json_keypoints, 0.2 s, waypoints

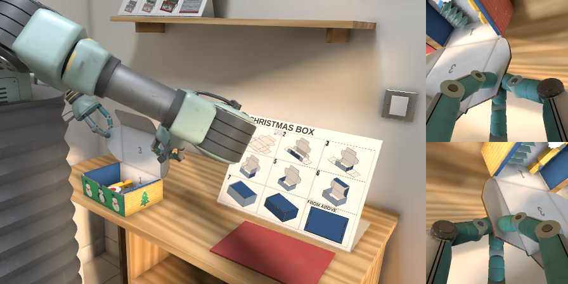R 494 -132 174, 40 53 -75, -2 82 57, 0, tips 0 -9 142, 9 5 142, -5 2 140. L 516 160 174, 31 -59 -75, 13 80 -58, 1, tips 0 11 144, 9 -3 146, -4 0 144. Base. Camera -270 -809 540, 79 53 -31, 57 -82 3
{"right": {"points": [446.0, -195.8, 264.1, 494.0, -140.4, 168.6, 493.7, -123.8, 180.1], "thumb": [0.0, -8.7, 142.5], "index": [9.2, 4.5, 142.2], "middle": [-4.9, 2.0, 140.1]}, "left": {"points": [478.4, 230.6, 263.9, 517.3, 168.2, 168.5, 514.6, 151.7, 180.4], "thumb": [0.0, 11.2, 144.2], "index": [8.6, -3.3, 145.8], "middle": [-4.3, 0.3, 143.5]}, "base": [0.0, 0.0, 0.000]}

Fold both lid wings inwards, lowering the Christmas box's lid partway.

{"right": {"points": [427.0, -180.3, 263.5, 484.3, -133.6, 168.3, 486.9, -117.6, 179.9], "thumb": [0.0, 1.9, 135.6], "index": [-7.8, -4.2, 131.2], "middle": [6.6, -3.8, 132.2]}, "left": {"points": [457.0, 217.0, 264.5, 506.5, 167.4, 165.8, 507.0, 141.3, 184.4], "thumb": [0.0, -3.7, 135.4], "index": [-17.4, 10.1, 127.0], "middle": [16.3, 8.9, 127.9]}, "base": [-0.1, -0.1, 0.000]}
